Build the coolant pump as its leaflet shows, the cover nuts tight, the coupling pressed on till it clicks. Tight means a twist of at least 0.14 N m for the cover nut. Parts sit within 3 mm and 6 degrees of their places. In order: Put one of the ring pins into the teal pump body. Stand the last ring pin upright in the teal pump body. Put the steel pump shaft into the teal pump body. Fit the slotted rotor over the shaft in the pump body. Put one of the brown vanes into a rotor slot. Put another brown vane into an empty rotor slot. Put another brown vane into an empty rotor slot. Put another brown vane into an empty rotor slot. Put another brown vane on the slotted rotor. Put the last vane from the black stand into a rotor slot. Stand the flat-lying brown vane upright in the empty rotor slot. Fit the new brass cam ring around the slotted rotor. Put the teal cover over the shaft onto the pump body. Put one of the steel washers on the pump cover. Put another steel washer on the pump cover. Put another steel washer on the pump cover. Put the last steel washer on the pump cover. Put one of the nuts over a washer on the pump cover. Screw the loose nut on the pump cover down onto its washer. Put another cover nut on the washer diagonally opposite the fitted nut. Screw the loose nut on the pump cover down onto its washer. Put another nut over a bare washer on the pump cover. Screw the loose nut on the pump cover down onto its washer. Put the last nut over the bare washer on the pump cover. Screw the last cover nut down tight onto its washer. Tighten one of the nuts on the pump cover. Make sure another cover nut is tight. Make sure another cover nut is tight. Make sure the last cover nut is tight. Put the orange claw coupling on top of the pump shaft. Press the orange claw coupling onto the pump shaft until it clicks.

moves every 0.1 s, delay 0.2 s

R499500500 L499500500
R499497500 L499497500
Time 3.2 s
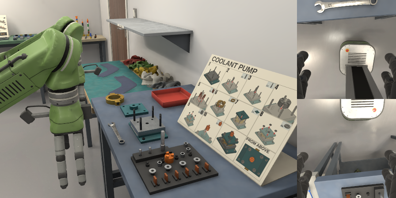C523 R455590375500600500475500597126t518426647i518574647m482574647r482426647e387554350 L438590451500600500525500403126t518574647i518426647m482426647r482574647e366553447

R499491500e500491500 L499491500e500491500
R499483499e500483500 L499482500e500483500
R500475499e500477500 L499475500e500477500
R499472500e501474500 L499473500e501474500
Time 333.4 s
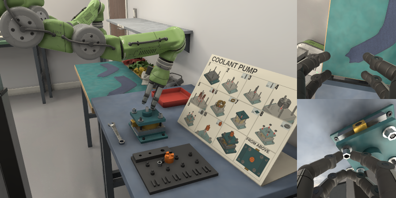C523 R499597477464593502490498400009t518488646i518513646m482506645r482494645e453532440 L431579610500600500586500551055t519535646i518464646m482465647r482535646e402539542

hold
R499500499500501500500t500507497i500488495m500491496r500509496
R500500499500506500500t500509497i500486494m500489495r500511495
R500500500500513500500t500510496i500484493m500487494r500513494
R500500501501523500500t500511495i500483492m500485492r500514492
R501500502501534500500t501512495i500481492m500484492r500515492
R502500502500546500500t501511495i500482492m500485492
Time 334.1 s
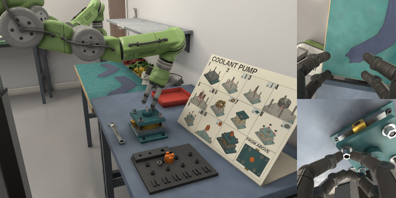C523 R500597477465593506478498403008t518489646i518513646m482506645r482494645e452535438 L431579610500600500586500551055t519535646i518464646m482465647r482535646e402539542

R503500502500555500500r500514493
R505500501500559500500t500510495
R505500500501559500500
R505500499501559500500
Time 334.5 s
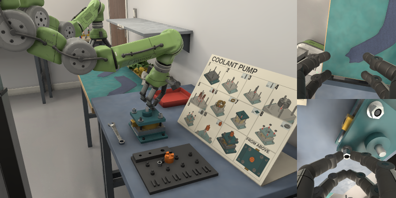C523 R501597479477593527421498438008t519489646i518513646m482505645r482495645e443546431 L431579610500600500586500551055t519535646i518464646m482465647r482535646e402539542

R505500498500560500500
R505500497500560500500t500512495i500481491m500484492r500515492
R505500495500559500500
R504500494501559499500
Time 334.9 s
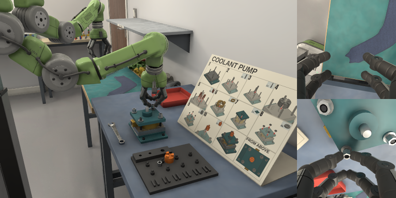C523 R504597480505594535402498518008t518489646i518513646m482505645r482495645e430554427 L431579610500600500586500551055t519535646i518464646m482465647r482535646e402538542

R503500494500559499500
R501500493500559500500
R501500493500560500500t501510495m500485492
R499500493501560500500
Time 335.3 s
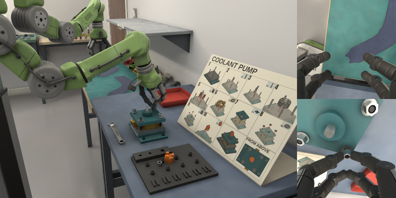C523 R507597477530593519449499586008t518490646i518513646m482505645r482495645e423557427 L431579610500600500586500551055t519535646i518464646m482465647r482535646e402539542

R498500492500559500500t500509496i500482492m500486493r500514493
R497501493500559500500
R496500494500559500500i500481491m500485492
R495500495500559500500
